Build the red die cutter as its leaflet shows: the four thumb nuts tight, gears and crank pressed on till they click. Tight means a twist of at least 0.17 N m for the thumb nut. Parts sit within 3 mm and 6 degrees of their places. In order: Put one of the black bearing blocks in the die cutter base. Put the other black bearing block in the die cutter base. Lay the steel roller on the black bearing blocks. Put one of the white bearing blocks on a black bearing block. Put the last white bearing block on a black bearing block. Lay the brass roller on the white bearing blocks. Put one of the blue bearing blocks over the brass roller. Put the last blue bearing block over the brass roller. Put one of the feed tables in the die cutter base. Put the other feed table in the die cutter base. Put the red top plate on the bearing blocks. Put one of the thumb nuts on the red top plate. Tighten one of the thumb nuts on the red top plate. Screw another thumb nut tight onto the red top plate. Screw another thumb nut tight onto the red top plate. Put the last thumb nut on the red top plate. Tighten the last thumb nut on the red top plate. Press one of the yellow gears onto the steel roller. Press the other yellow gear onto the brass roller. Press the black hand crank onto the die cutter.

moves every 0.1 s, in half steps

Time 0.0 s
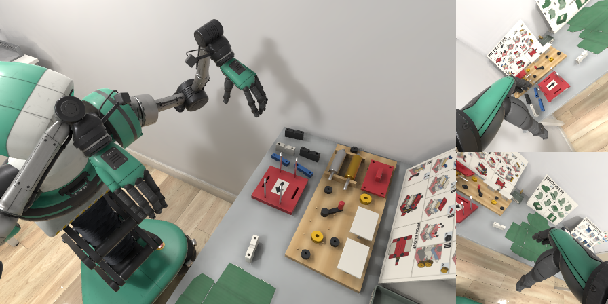C546 R441625347500600500579500439096t515488623i521606624m504606625r487607622l472604602e380609294 L497632426500600500421500561096t515512623i521394624m504394625r487393622l472396602e452654477

hold
Rm500498500
Ri498500500m500481499r500489501l500498501
Ri496500500m500456485r500458494l502476507
Ri495500500m502446462r502437467l506446496
Rm502461457r503452448l507440467
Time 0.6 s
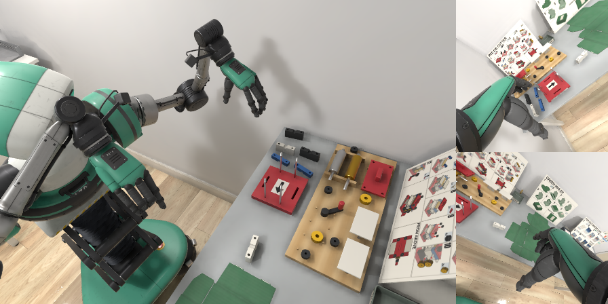C546 R441625347500600500579500439079t515488623i517606624m504559607r488560612l475574609e380609294 L497632426500600500421500561096t515512623i521394624m504394625r487393622l472396602e452654477

Ri498500500m502484471l505464455
Rl501491467
Rm500499494l500501486
Rm500500495r500500498l500501496
R498496501r500500496l500501497 L498496501
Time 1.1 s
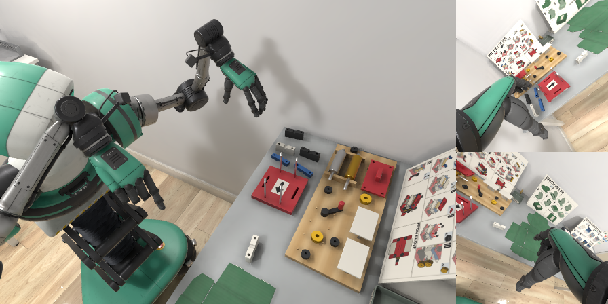C546 R441625347500600500579500439071t515488623i515606624m506543575r490540570l479539562e380609294 L497632426500600500421500561096t515512623i521394624m504394625r487393622l472396602e452654477

R498488501e493484501 L498488501e498490501
R498478501e487468503 L498478501e496480501
R496468501499500498500e482458504 L497468502499500498500e492468503
R494464502e481452505 L496462501e489462506
R497458502e479446506 L497458500e489452506
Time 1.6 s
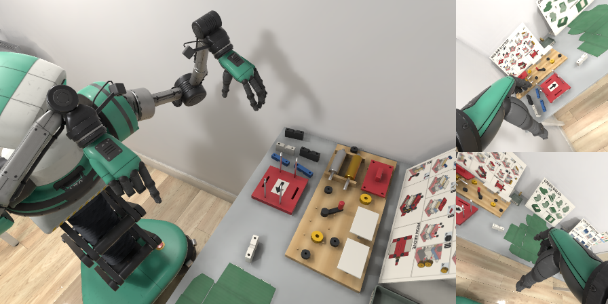C546 R440618347500600499579499439071t515488623i515606624m506543574r490540567l478539560e376600295 L497625427500600500421500561096t515512623i521394624m504394625r487393622l472396602e451647478

R500448500e479440509 L498450501e489444509
R500448500e479444509 L498448501e490440510
R500454500e483450508 L500452500e491448507
R499456498e483452508 L502456499499500498500e489452506
R500458500e482450506 L500458500e489452506
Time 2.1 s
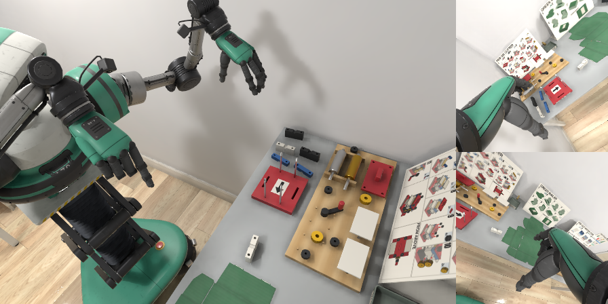C546 R440605347500600499579499439071t515488623i515606624m506543574r490540567l478539560e371585298 L497611427501600499421501561096t515512623i521394624m504394625r487393622l472396602e448631481

R500458500e485452507 L500458500e491452507
R500462500e487456506 L500462500e492454506
R500464500e487458506 L500464500e492458503
R500460500e487456506 L500460500e492454503
R500456500e488452507 L499454498e492448506
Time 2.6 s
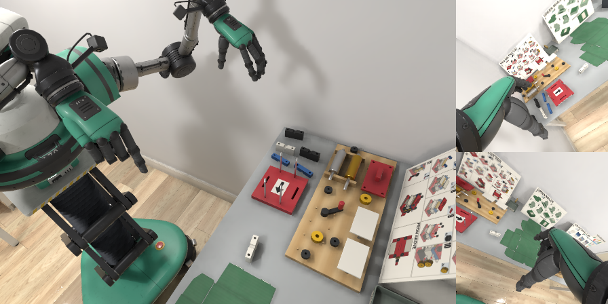C546 R440594347500600499579499439071t515488623i515606624m506543574r490540567l478539560e368572300 L497601427500600499421501561096t515512623i521394624m504394625r487393622l472396602e446619482

R500458500e487454506 L499458498e494452505
R499462498e489458506 L500462500e495456504
R500464497e491460505 L500464500e495458504
R502462499e491460505 L502462499e495456504
R500462500e491460505 L502462499e495456504
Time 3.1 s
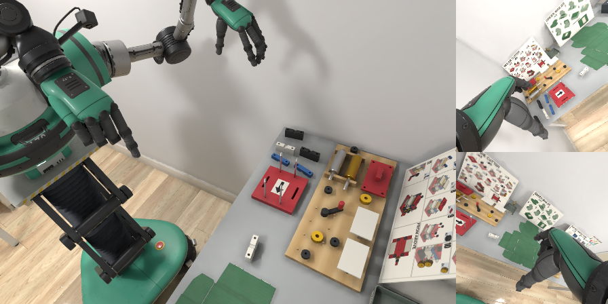C546 R440583347500600499579499439071t515488623i515606624m506543574r490540567l478539560e365560302 L497590427501600499421501561096t515512623i521394624m504394625r487393622l472396602e444606484

R500464500e491460505 L500464500e495458504
R500464500e492460503 L498464501e496460501
R500462500e492458503 L500462500e496458501
R500456500e492454506 L502456499e497450502
R500462500e492458503 L500462500501500502500e497454502
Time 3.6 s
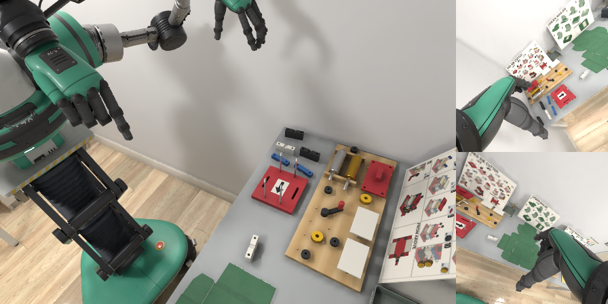C546 R441572347500600499579499439071t515488623i515606624m506543574r490540567l478539560e363549304 L497579427501600499421501561096t515512623i521394624m504394625r487393622l472396602e443594485

R500462500e492458503 L500462500e497456500
R502460499e492456503 L502460499e497456500
R500460497e494458502 L502460499e496458501
R500458497e495456504 L499458498e497456502
R500458500e495456504 L499458498e497456502
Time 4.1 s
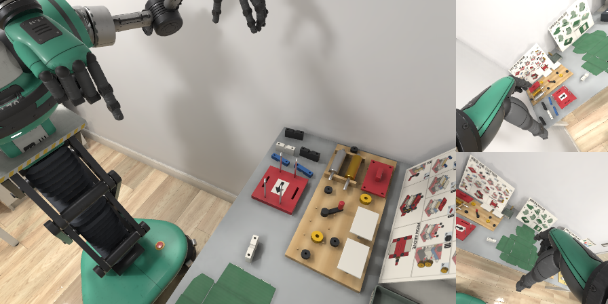C546 R441561347500600499579499439071t515488623i515606624m506543574r490540567l478539560e361537305 L497569426500600500421500561096t515512623i521394624m504394625r487393622l472396602e442582485

R500464500e497458502 L500464500e496460501
R500472500e497460500 L500470500e496466501
R502480499501500502500e496468498 L502478499e496474501
R500488500e497482500 L502488499
hold
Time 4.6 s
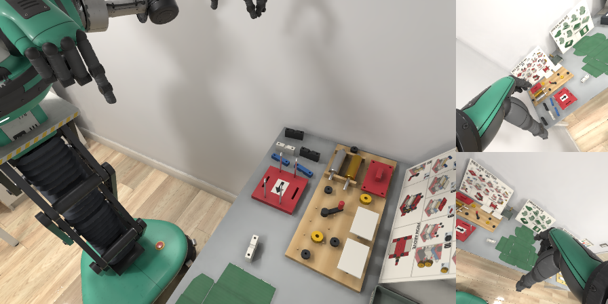C546 R441555347500600500579500439071t515488623i515606624m506543574r490540567l478539560e360528305 L497561426500600500421500561096t515512623i521394624m504394625r487393622l472396602e441574485

hold
hold
R500496500
hold
hold
R501500502502500499500
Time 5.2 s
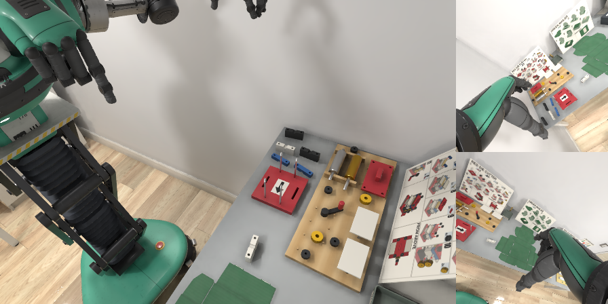C546 R441555347500600500579500439071t515488623i515606624m506543574r490540567l478539560e360528305 L497562426500600500421500561096t515512623i521394624m504394625r487393622l472396602e441574485

R505506509509500498500
R509516518517502499500e502510496
R511524527526502497500e502514493
R514530537533504497500e504520492
R516534549544506498500e505526491
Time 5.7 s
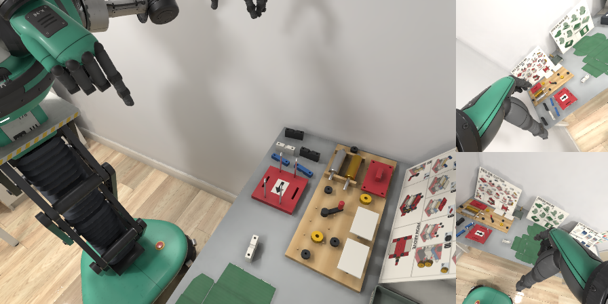C546 R444561355503597522578512438071t515488623i515606624m506543574r490540567l478539560e361531304 L497562426500600500421500561096t515512623i521394624m504394625r487393622l472396602e441574485

R517536558553510499500e506534488
R518534565562514502500e506536488
R517530573572516504500e504542486
R517524576580522508500e504548486
R515514577588528515500e506554488
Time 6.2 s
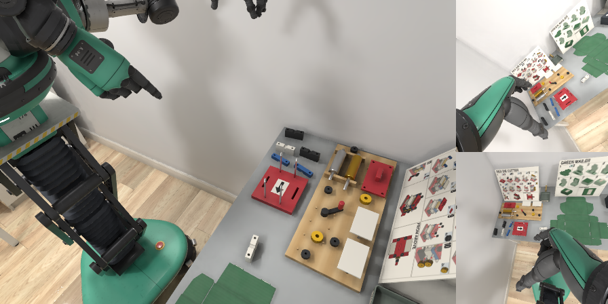C546 R450568376509565576567553448071t515488623i515606624m506543574r490540567l478539560e363542301 L497562426500600500421500561096t515512623i521394624m504394625r487393622l472396602e441574485

R517504576596532521500e503560488
R519490569604536528500e501564489
R519482556609540538500e496568488
R521470542616542546500e497572492
R524468524620542555500e495580497
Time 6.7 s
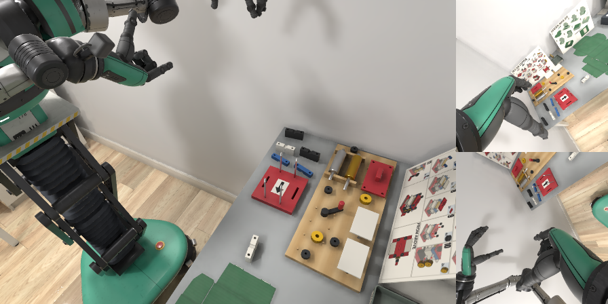C546 R457561392536479591531595509071t515488623i515606624m506543574r490540567l478539560e363559298 L497562426500600500421500561096t515512623i521394624m504394625r487393622l472396602e441574485

R530472502625542564500e488590497
R534476478629540569500e487582503
R538494457632538574500e483586508
R538514439634536580500
R536534426636534579500
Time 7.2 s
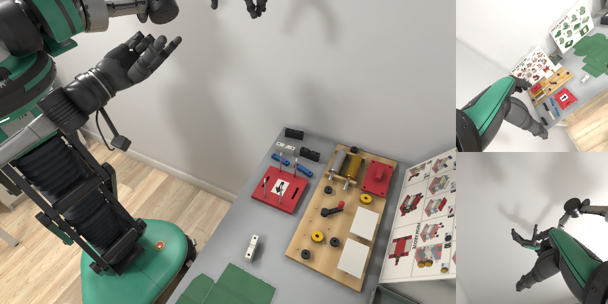C546 R468558380588453513503531595071t515488623i515606624m506543574r490540567l478539560e360580299 L497561426500600500421500561096t515512623i521394624m504394625r487393622l472396602e441574485

R531556417636536576500e475588523
R526578413635538574500e473574524
R516594414633540568500e474570528
R507606418626542563500e474566531
R496614424620546555500e475560533
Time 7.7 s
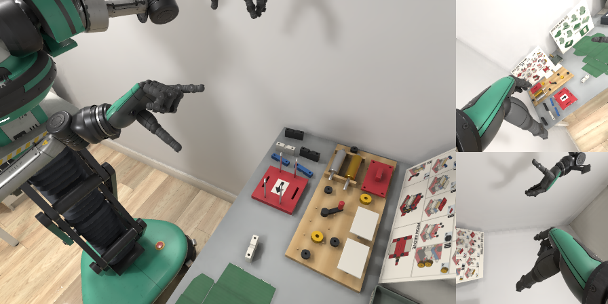C546 R473586355588534467548434558071t515488623i515606624m506543574r490540567l478539560e353600306 L497562426500600500421500561096t515512623i521394624m504394625r487393622l472396602e441574485

R485614430612550549500e478552533
R474614439604554545500e480546533
R468610446593556541500e483540534
R463600453583558537500e488534533
R458592459573558534500e490528529
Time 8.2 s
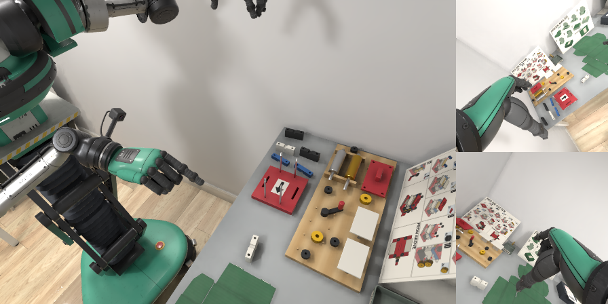C546 R465614342556582485577443471071t515488623i515606624m506543574r490540567l478539560e347612314 L497561426500600500421500561096t515512623i521394624m504394625r487393622l472396602e441574485

R454584465562556530500e491524527
R455572472551552526500e491520525
R457562478544548524500e495516522
R461552483536542520500e496514518
R466540489528534519500e497512515
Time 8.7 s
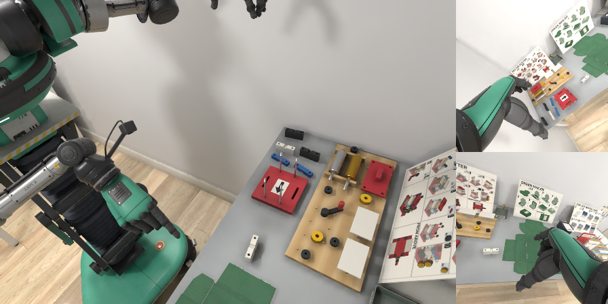C546 R451635336533594509557488418071t515488623i515606624m506543574r490540567l478539560e344618320 L497562426500600500421500561096t515512623i521394624m504394625r487393622l472396602e441574485

R471532492520528515500e498508514
R478522495513520510500e499504508
R488514497508512507500
hold
R499500498501502502500
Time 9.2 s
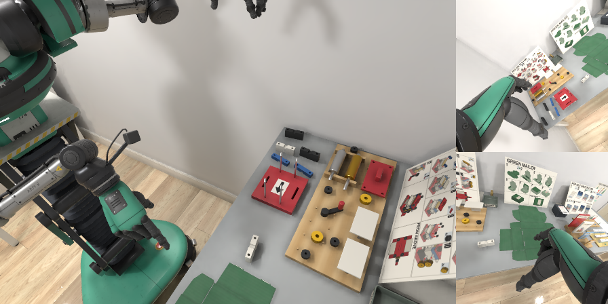C546 R447639335528595514546500411071t515488623i515606624m506543574r490540567l478539560e344619322 L497561426500600500421500561096t515512623i521394624m504394625r487393622l472396602e441574485

hold
hold
L506516501e493500508
L513536500e485504517
L520554499
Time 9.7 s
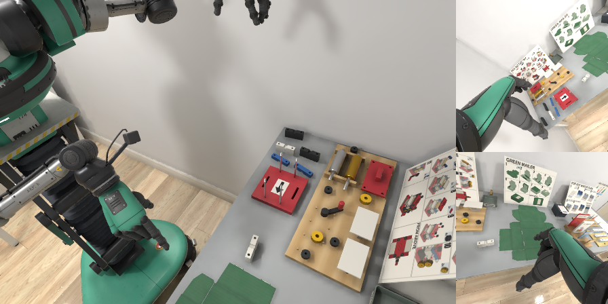C546 R447639335528595514545500411071t515488623i515606624m506543574r490540567l478539560e344619323 L499565426500600500421500561096t515512623i521394624m504394625r487393622l472396602e439574487

L523566500
L527588499
L529608498
L523622497
L515626496
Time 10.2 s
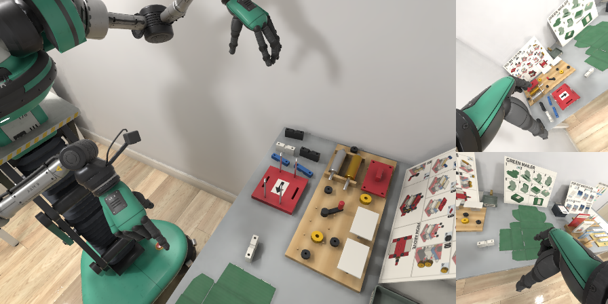C546 R447639335528595514545500411071t515488623i515606624m506543574r490540567l478539560e344619323 L506595426499600500421500561096t515512623i521394624m504394625r487393622l472396602e434590486

L506628498
L498628497502500499500
L486630496
L478630495
L471626492
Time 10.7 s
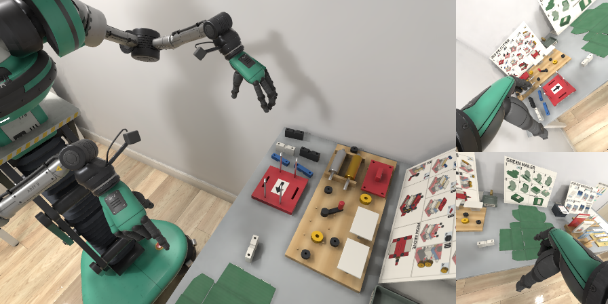C546 R447639335528595514545500411071t515488623i515606624m506543574r490540567l478539560e344619323 L503630425500600500421500561096t515512623i521394624m504394625r487393622l472396602e420606485

L464622493
L455620495
L448618495
L439614494
L431610493
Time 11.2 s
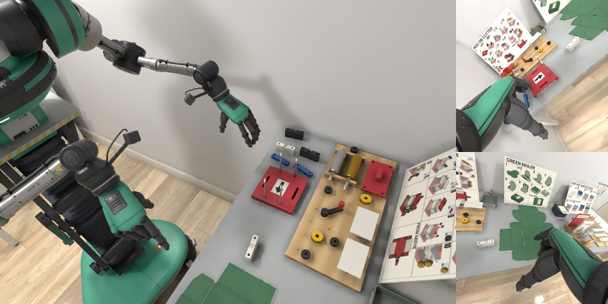C546 R447639335528595514545500411071t515488623i515606624m506543574r490540567l478539560e344619323 L490662423500600500421500561096t515512623i521394624m504394625r487393622l472396602e403616485

L421604494
L414600494
L408592494
L404588494
L398580494
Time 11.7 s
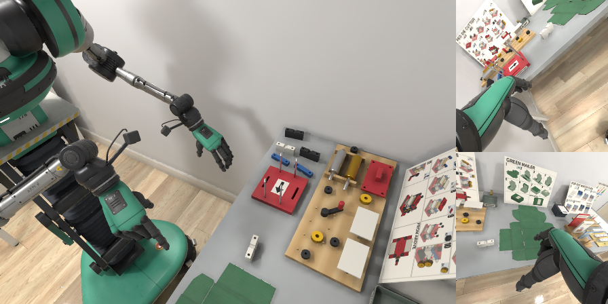C546 R447639335528595514545500411071t515488623i515606624m506543574r490540567l478539560e344619323 L465688422500600500421500561096t515512623i521394624m504394625r487393622l472396602e381619484

L394572495
L391564494
L388556494
L394544495e430480492
L405534493e450476504
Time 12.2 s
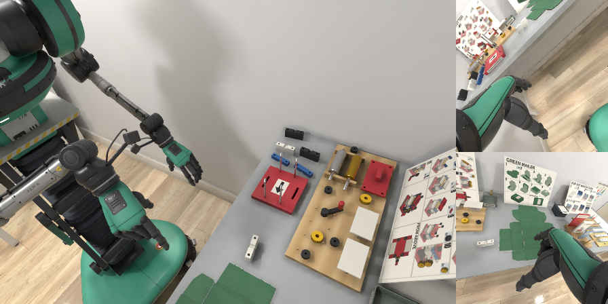C546 R447639335528595514545500411071t515488623i515606624m506543574r490540567l478539560e344619323 L436703421500600500421500561096t515512623i521394624m504394625r487393622l472396602e359616482

L423524492e466478509
L439516497e476480509
L453510499e483484508
L463508499e489488506
L479506499e495494504
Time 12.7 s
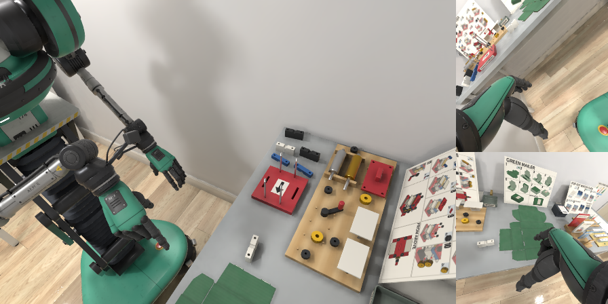C546 R447639335528595514545500411071t515488623i515606624m506543574r490540567l478539560e344619323 L422707421500600500421500561096t515512623i521394624m504394625r487393622l472396602e353611484

hold
hold
L500500500
hold
B503502505
B509504515
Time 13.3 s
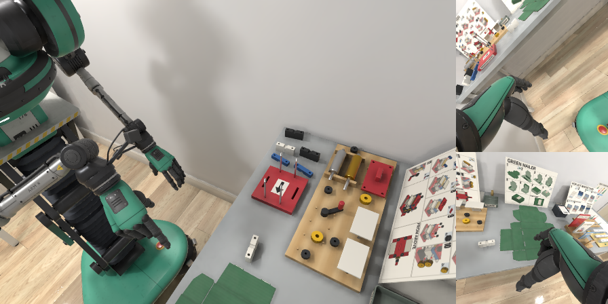C546 R448639336528595515547500411071t515488623i515606624m506543574r490540567l478539560e345619322 L422707422500600500420500560096t515512623i521394624m504394625r487393622l472396602e353611484

B515507525
B520511535
B525515545
B530517553
L501500502 B535519561
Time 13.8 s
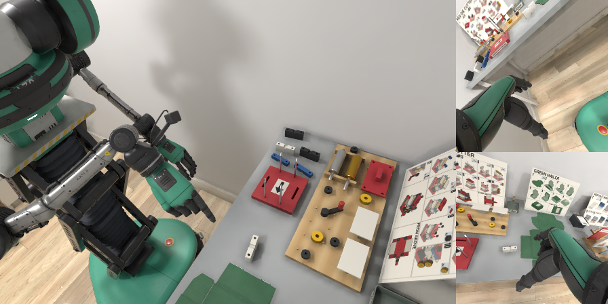C546 R469639349526595518558500419071t515488623i515606624m506543574r490540567l478539560e370619321 L431707430500600500412500548096t515512623i521394624m504394625r487393622l472396602e354611482

B538522567
B541524572
B543525577
B545526579
B545527580
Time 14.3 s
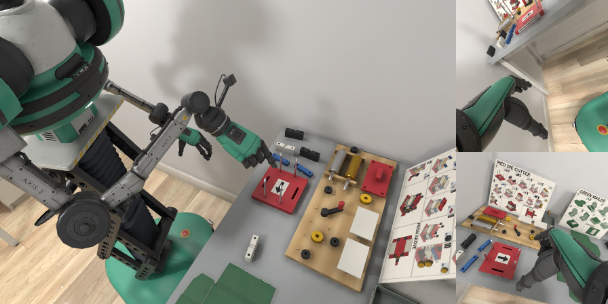C546 R508639387519595525580500440071t515488623i515606624m506543574r490540567l478539560e416619329 L447707453500600500402500520096t515512623i521394624m504394625r487393622l472396602e357611479

B545526580
B543525578
B542524574
B539523569
B536521563
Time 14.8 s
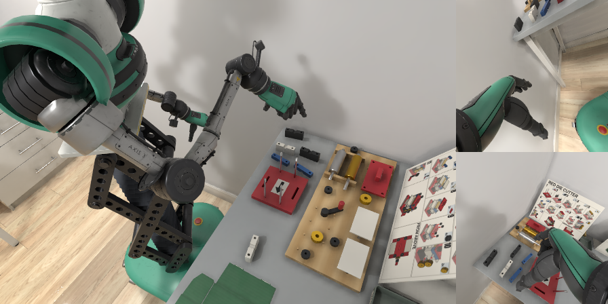C546 R532639430511595529594500465071t515488623i515606624m506543574r490540567l478539560e461619350 L455707477500600500400500492096t515512623i521394624m504394625r487393622l472396602e361611477

B532518556
B528515548
B522512539
B516509529
B511505519
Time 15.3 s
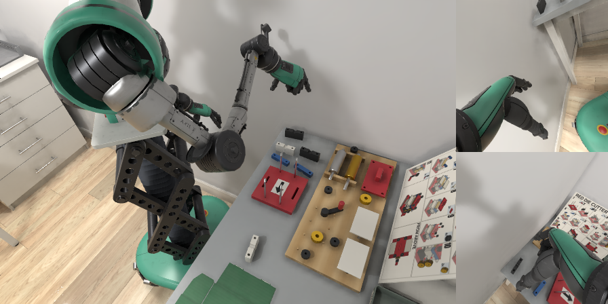C546 R539640457506595531598500479071t515488623i515606624m506543574r490540567l478539560e483619368 L456707491500600500403500477096t515512623i521394624m504394625r487393622l472396602e363611477

hold
hold
hold
hold
hold
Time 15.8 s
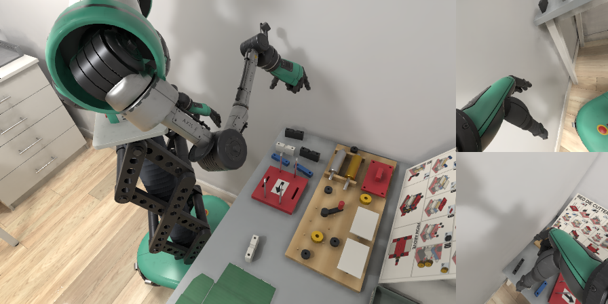C546 R539639457506595531598500480071t515488623i515606624m506543574r490540567l478539560e485619369 L456707491500600500403500476096t515512623i521394624m504394625r487393622l472396602e364611476

hold
R503496500500502500500t500505501i500496501
R503494498503504500500t500510502i500490502
R506510498506506498500i500492502r500500499
R509536498508508497500t500521502i500480503m500500498r500500498l501500498
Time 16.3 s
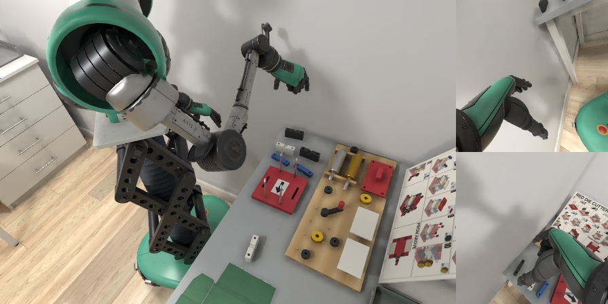C546 R540641457508594533597500477057t515498625i515596626m506543574r490540566l478539560e484619369 L456707491500600500403500476096t515512623i521394624m504394625r487393622l472396602e364611477

R512562499509512498500t500503500i500498500m500500501r500501500l501500500
R513580497510514497500t500509501i500491501m500500499r500501499l500500499
R513594497510514497500t500493499i500509498m500500501r500500501l500500501e474516493
R513602497510514497500t500502500i500499500r499500500e475514497
R510600497510514497500t501514499i501486500m500500498r500500498l500500498e477512503
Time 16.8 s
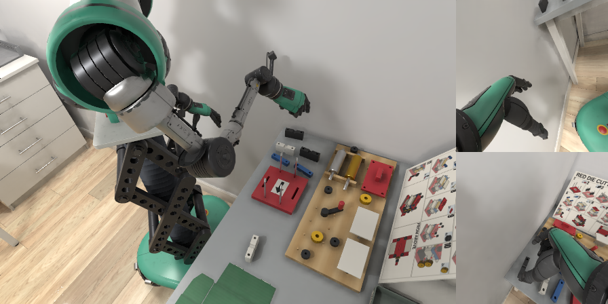C546 R544665457515590540594500465046t515505626i515590627m506543574r490540566l479539559e478623368 L456707491500600500403500476096t515512623i521394624m504394625r487393622l472396602e364611477

R506592498509512495500t500497499i500501499m500501500r500500501l500499500
R506576498508508497500t500490498i500509498m500500501r500500501l500500501
R504560499504504499500t499487499
R503542500502502499500
R500528500
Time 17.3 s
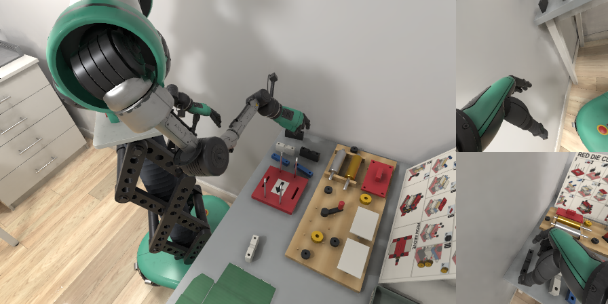C546 R545682457519588543592500460055t515498624i515594625m506543574r490540566l478539560e474625371 L456707491500600500403500476096t515512623i521394624m504394625r487393622l472396602e364611477

R500514500
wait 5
R500498500
hold
hold
hold
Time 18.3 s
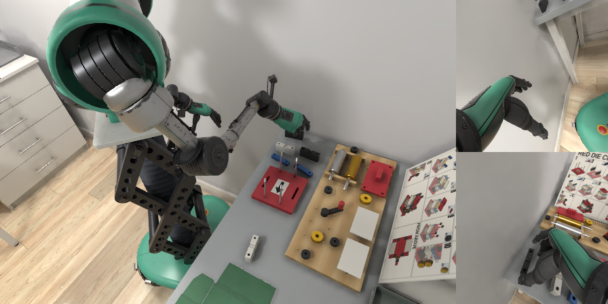C546 R545682457519588543592500460055t515498624i515595625m506543574r490540566l478539560e473625372 L456707491500600500403500476096t515512623i521394624m504394625r487393622l472396602e364611477

R500510503500502500500
R498520504
R498524504
R498526501
R500526500
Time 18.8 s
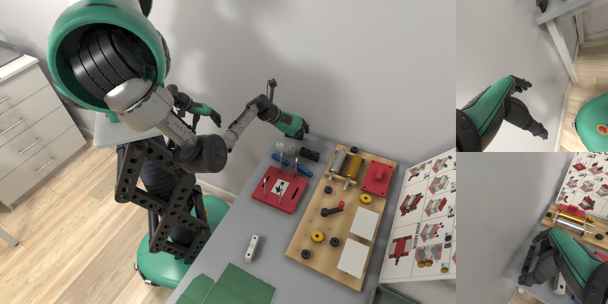C546 R545688457519588543591500459055t515498624i515595625m506543574r490540566l478539560e473626374 L456707491500600500403500476096t515512623i521394624m504394625r487393622l472396602e364611477

R500522500
hold
hold
R499500498
hold
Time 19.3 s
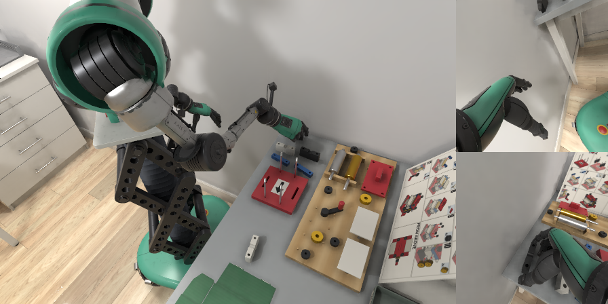C546 R545690457519588543591500459055t515498624i515595625m506543574r490540566l478539560e472626375 L456707491500600500403500476096t515512623i521394624m504394625r487393622l472396602e364611477

hold
hold
R502500499503500500500t500505500i499494500
hold
R500500500t500504500i500494500
R500498503t500504500i500494500
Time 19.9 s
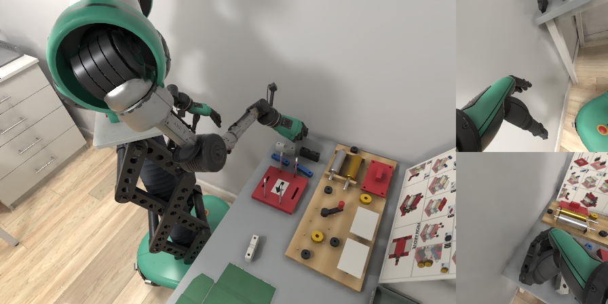C546 R545691457519588544591500459048t515503624i515589625m506543574r490540566l478539560e472626375 L456707491500600500403500476096t515512623i521394624m504394625r487393622l472396602e364611477

Rt500504500i500494500
Rt501500500i500499500
Rt501506500i501493500m500500499r500500499l501500499
R500496500t500514500i501486500m500500497r500500497l501500497
R499482498t500519500i501482499e507498492
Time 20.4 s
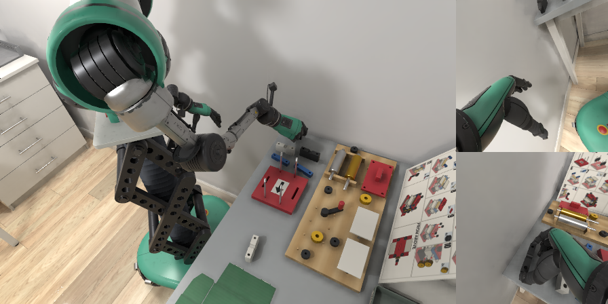C546 R545690458519588544591500459044t515504624i515585625m506543573r490540565l479539558e472626375 L456707491500600500403500476096t515512623i521394624m504394625r487393622l472396602e364611477

R499466496m500500497r500500497l501500497e508498484
R496446482499502498500t501519499i502482498m500500497r500500497e502502468
R491430463m500500497r500500497l500500498e499504450
R484422438498504501500m500500497r500500497l500500498e491504428
R480420416500506503500e486500414
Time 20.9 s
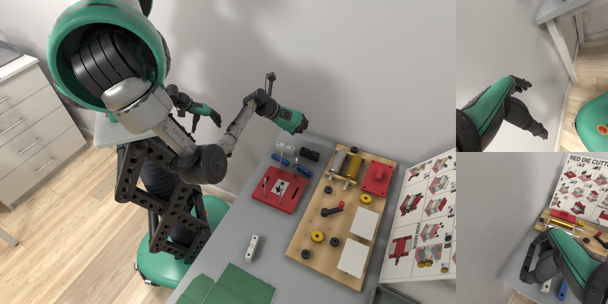C546 R543675450521588543590500457044t515505625i515584625m506543568r490540560l479539555e472626363 L456707491500600500403500476096t515512623i521394624m504394625r487393622l472396602e364611477

R476426402500508500500m500500497r500501497l500501498e481494405
R474432396500508500500e479488402
R474444393498508501500m500500497l500501498e476480402
R475456395498508501500m500501498r500501498e476474405
R478468405500506500500
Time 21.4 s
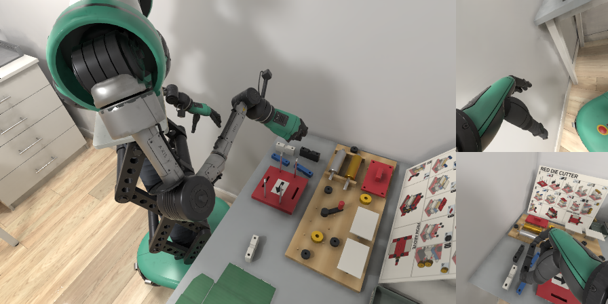C546 R536658422523588541587500451044t515505625i515584625m506544564r490541557l478541552e466622338 L456707491500600500403500476096t515512623i521394624m504394625r487393622l472396602e364611477

R480482419500506500500
R486496440m500501499r499502499l500501499
R491510459498504501500
R495520478
R499522493
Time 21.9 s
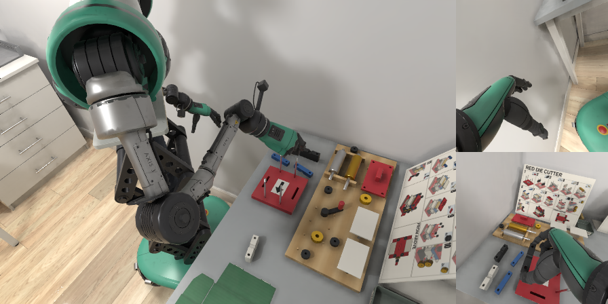C546 R532658408525588540585500448044t515505625i515584625m506545563r490543556l478542551e460617325 L456707491500600500403500476096t515512623i521394624m504394625r487393622l472396602e364611477

R499516498
hold
hold
hold
R504500499501500502500
R506502498504502502500
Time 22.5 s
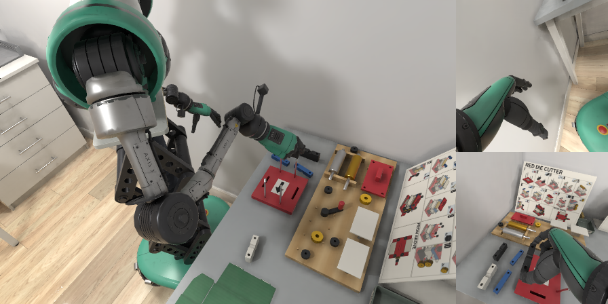C546 R532660407524588540585501447044t515505625i515584625m506545563r490543556l478542551e459617325 L456707491500600500403500476096t515512623i521394624m504394625r487393622l472396602e364611477

R506506498t502519499
R502510499
R500512500
R498512501
R498506501
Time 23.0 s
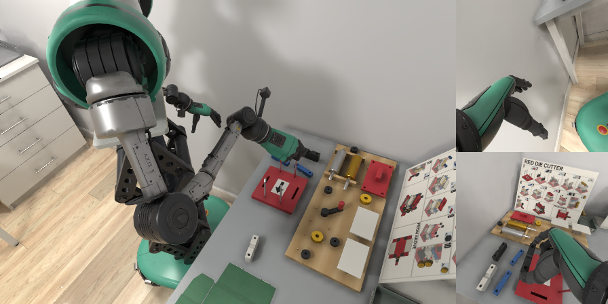C546 R533663407524588541585502447044t515505625i515584625m506545563r490543556l478542551e459617325 L456707491500600500403500476096t515512623i521394624m504394625r487393622l472396602e364611477

hold
R500500500
hold
R500502500
R500520500e503498500
R500540500
